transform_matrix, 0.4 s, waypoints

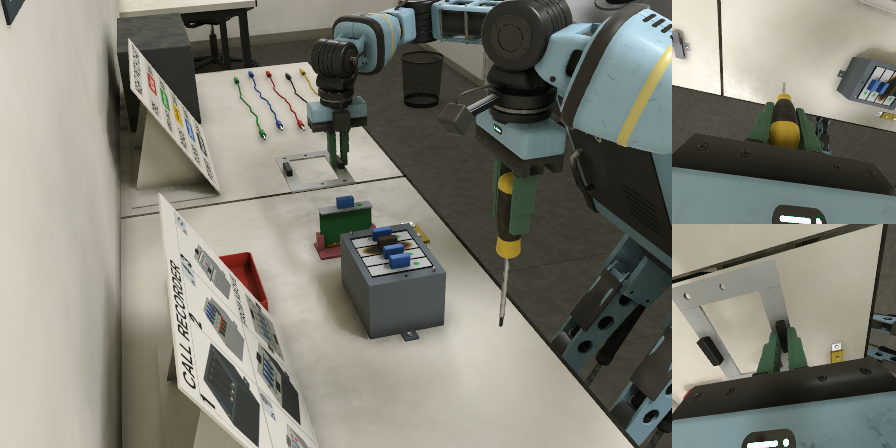R 468 -354 113, 0 0 -100, -100 0 0, 11. L 435 313 314, 0 0 -100, 1 -100 0, 29. Base. Camera 794 965 702, -20 -85 -48, -97 25 -4
right matrix: 0.005 -1.000 -0.001 0.468 -1.000 -0.005 -0.003 -0.354 0.003 0.001 -1.000 0.113; gripper: 0.011
left matrix: 1.000 0.010 -0.004 0.435 0.010 -1.000 0.000 0.313 -0.004 0.000 -1.000 0.314; gripper: 0.029
base: 0.000 0.000 0.000

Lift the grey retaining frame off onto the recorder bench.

right matrix: 0.020 -1.000 -0.001 0.466 -1.000 -0.020 -0.001 -0.353 0.001 0.001 -1.000 0.043; gripper: 0.000
left matrix: 1.000 0.010 -0.005 0.435 0.010 -1.000 0.000 0.314 -0.005 0.000 -1.000 0.313; gripper: 0.000
base: -0.001 0.000 0.000
